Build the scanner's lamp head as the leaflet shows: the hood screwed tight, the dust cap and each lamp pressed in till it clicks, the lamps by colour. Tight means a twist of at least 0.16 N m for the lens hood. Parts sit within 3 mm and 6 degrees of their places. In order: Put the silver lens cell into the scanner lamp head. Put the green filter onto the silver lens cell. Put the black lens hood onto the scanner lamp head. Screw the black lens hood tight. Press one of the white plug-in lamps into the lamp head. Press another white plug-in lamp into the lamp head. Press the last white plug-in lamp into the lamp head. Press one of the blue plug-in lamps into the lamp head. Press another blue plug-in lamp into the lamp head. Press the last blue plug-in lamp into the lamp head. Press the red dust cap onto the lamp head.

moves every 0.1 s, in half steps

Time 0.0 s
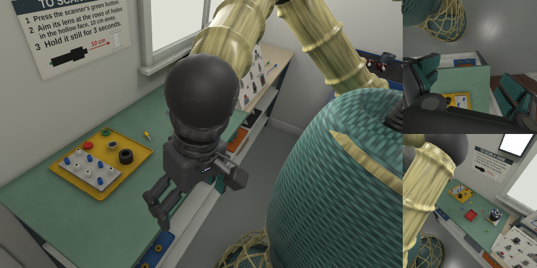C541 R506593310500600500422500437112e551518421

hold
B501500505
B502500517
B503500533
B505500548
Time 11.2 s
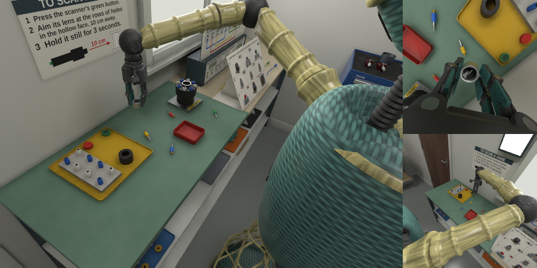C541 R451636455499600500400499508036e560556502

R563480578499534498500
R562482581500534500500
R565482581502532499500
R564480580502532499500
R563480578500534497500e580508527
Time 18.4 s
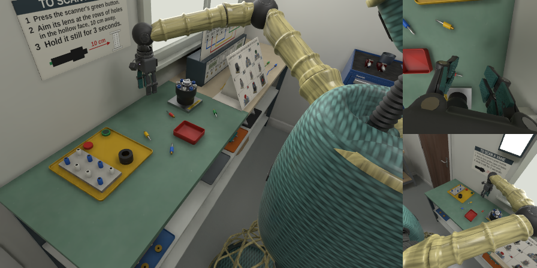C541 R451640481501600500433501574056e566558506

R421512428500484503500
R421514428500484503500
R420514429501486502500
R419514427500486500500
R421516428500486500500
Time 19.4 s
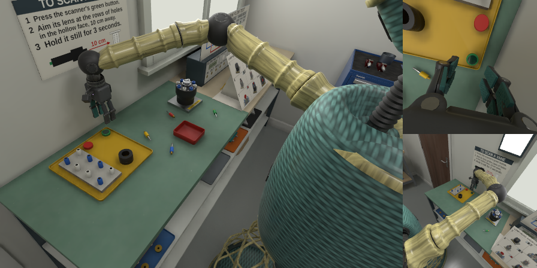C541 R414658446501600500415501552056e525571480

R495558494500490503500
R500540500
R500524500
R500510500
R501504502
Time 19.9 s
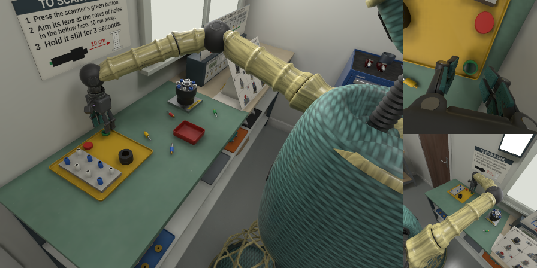C541 R413668445500600500412500548056e523577479

hold
R501498502
hold
hold
R499512498
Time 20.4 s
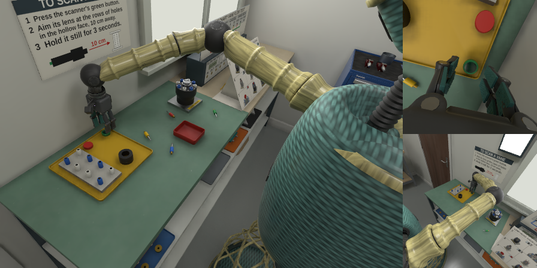C541 R413668446500600500412500548056e524577480

R499524498
R500530500
R498530501
R500522500
R499512498
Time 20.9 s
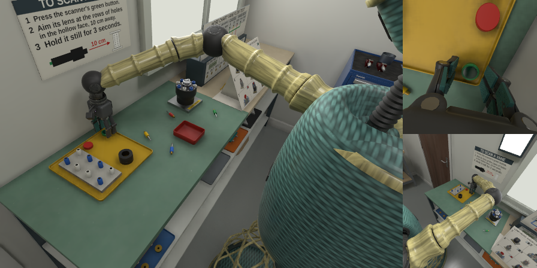C541 R413676446500600500412500548056e523581479

hold
hold
R500500500500500500472
hold
hold
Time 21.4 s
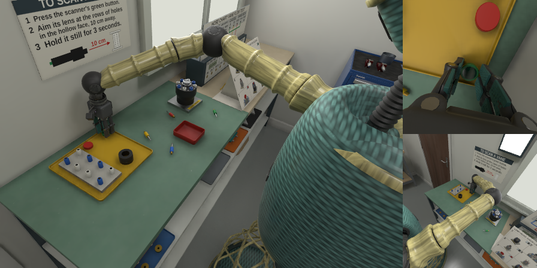C541 R412676446500600500412500548035e522581479

hold
hold
hold
R500486500
R500470500
R500450500
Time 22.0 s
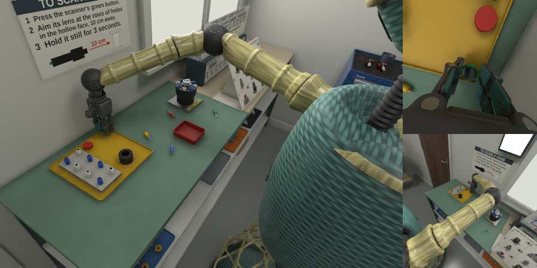C541 R412672446500600500412500548035e523579479

R502434499
R504416502500498500500
R511404509500494500500
R529406525499490498500
R546418540499488498500
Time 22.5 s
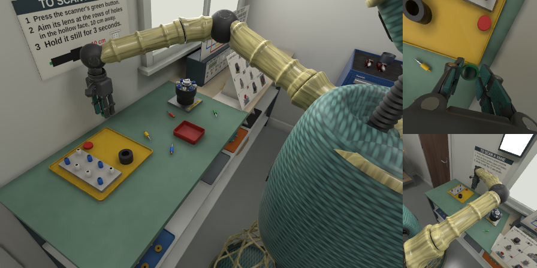C541 R417649450499600500410499543035e529568483

R563440557500488497500
R574462566500488497500
R579476570499488498500
R581482573499488498500
R583484574499488498500
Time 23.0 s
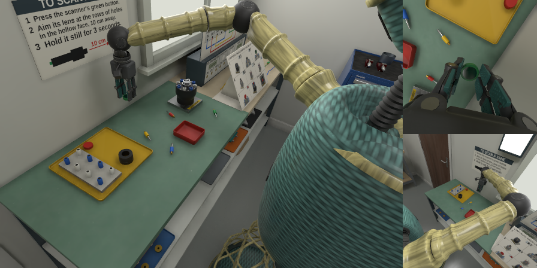C541 R437639468499600500406500533035e550561498

R586484574500488497500
R584484573502488499500
R583484574500488500500
R581484573499488498500
R581482573500488497500
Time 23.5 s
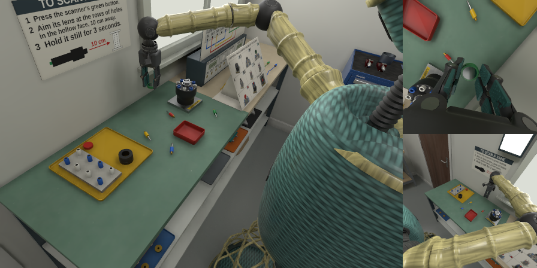C541 R460635488499600500402499522035e575560510

R581484573500488497500
R581482573500488497500e590514529
R583484571500488497500
R581484573500488500500
R581484573500490500500
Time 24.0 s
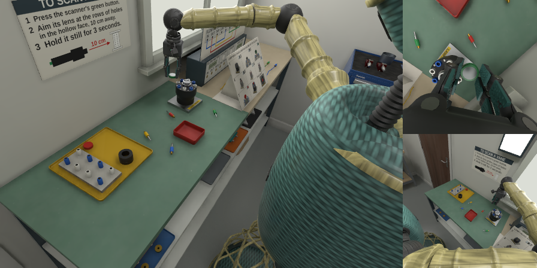C541 R482630509499600500401499511035e600563518

R580488571500490497500
R570508562500488497500
R554532549502488499500
R533548527502490499500
R513550510500492500490
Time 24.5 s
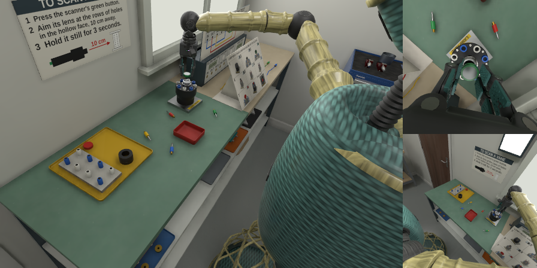C541 R497637522500600500400500501035e616569521

R502538499
R499522498
R500508500
hold
hold
hold
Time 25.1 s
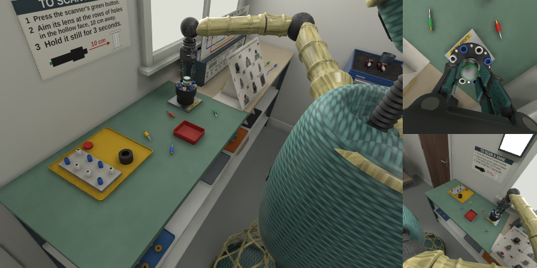C541 R497641522500600500400500500035e617571521

R497498497
hold
R500502497
R500504497
R502506499
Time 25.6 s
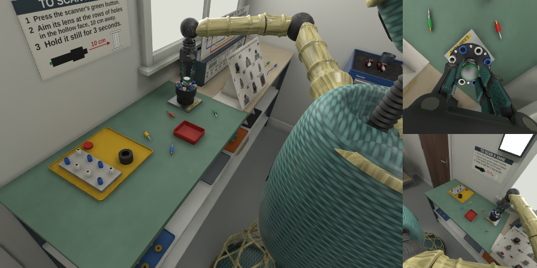C541 R496642521500600500400500500035e616571521

R502506499
R502506499
R500506500
hold
hold
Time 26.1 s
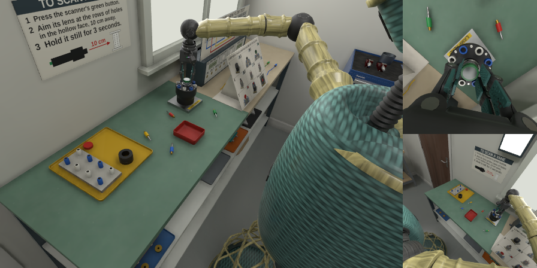C541 R497643522500600500400500500035e617572521

R499502498500500500514
R499500498
hold
hold
hold
R502498499
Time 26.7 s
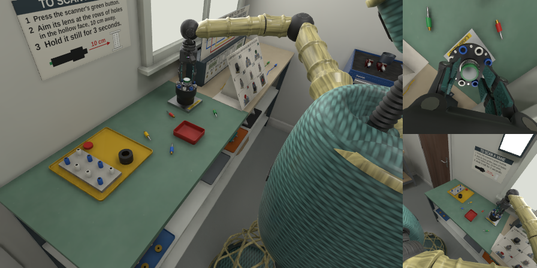C541 R497643522500600500400500500049e616572521

R502496499
R500480497502498499500
R499460496502496499500
R493444485500494500500e497486497
R486440470500492500500e489484496
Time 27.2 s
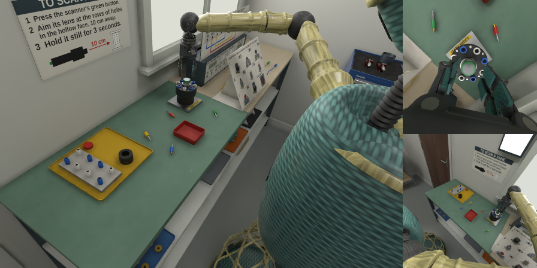C541 R496634520500600500400500496049e617569521

R471458443500490500500e469480494
R458482415500490500525e452480493
R453502403499492498500
R452508402499492498500
R452510402500490500500
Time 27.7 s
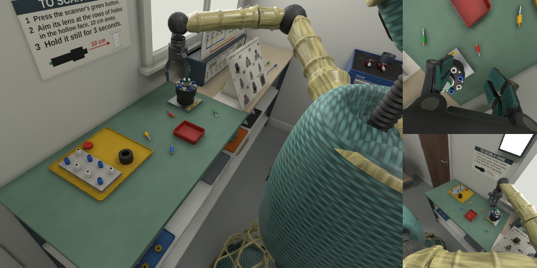C541 R485632497500600500401500488074e604564519

R453510403500490500500
R454512401498492501500
R454512401498492501500
R453510403500490500500e428494479
R453510403500490500500
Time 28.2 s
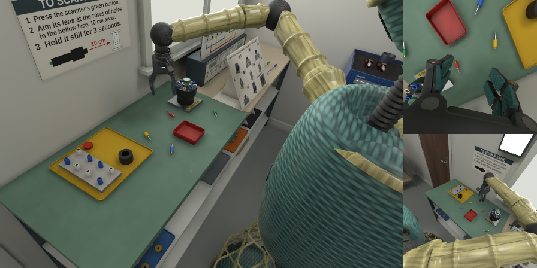C541 R472635470501600500402501479074e585560513

R455512405498492501500
R453512403498492501500
R453510403498492501500
R452510402500490500500
R455512402500490500500
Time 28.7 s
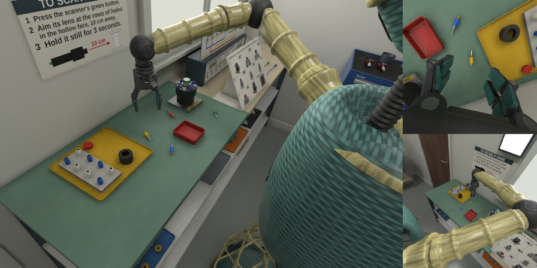C541 R459638444501600500404501470074e563557504

R453512403498492501500
R453512403498492501500e423506455
R455514405501490502500e423508452
R456528409501490502500
R459544417498492501500
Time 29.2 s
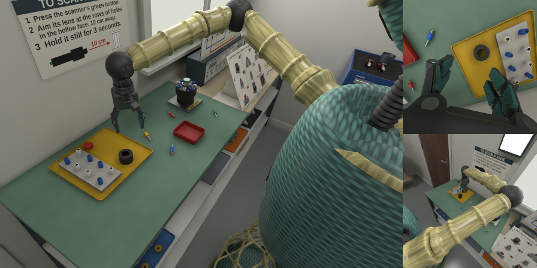C541 R447644418501600501407501463074e541559490

R472562438498492501500
R481574461498492501500
R492570481498492501500
R498558491498494501500
R499540498
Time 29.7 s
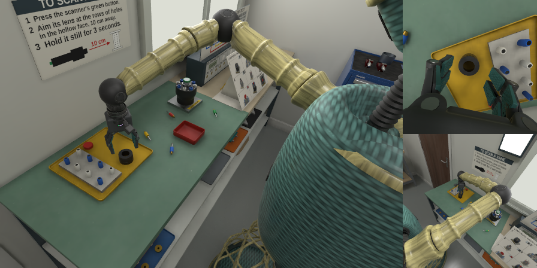C541 R443660410501600500410501457074e531567484

R500524500
R501510502
hold
hold
hold
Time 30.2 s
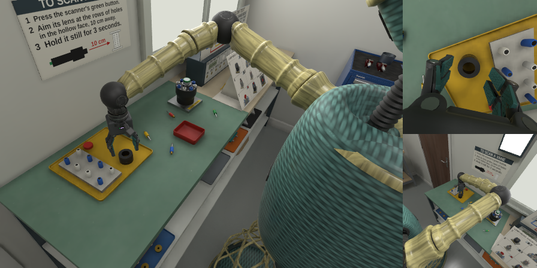C541 R443663410500600500410500457074e530569484

R501516502
R503532500
R503542500
R503542500
R502530499
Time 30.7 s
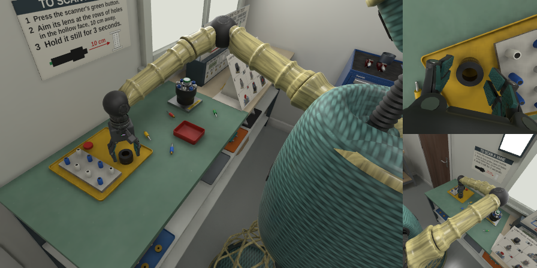C541 R444673410501600500410500457074e529573485

R500516500
R500508500
hold
hold
R500498497501500502474
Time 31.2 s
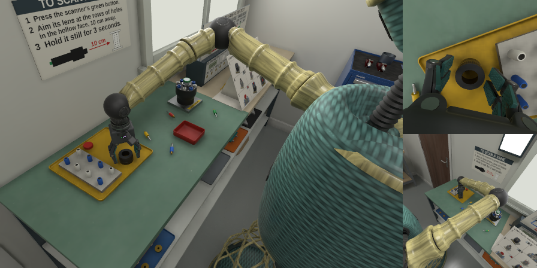C541 R444674410500600500410500457074e529574484

hold
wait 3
R500500500500500500494
hold
hold
R500486500
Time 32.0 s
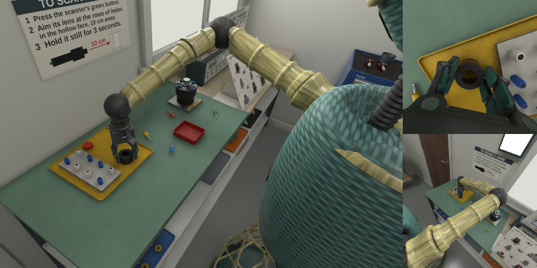C541 R444674410500600500410500457053e529574484

R500472500
R500452500
R500434500
R501416504499496498500
R506406510500490497500
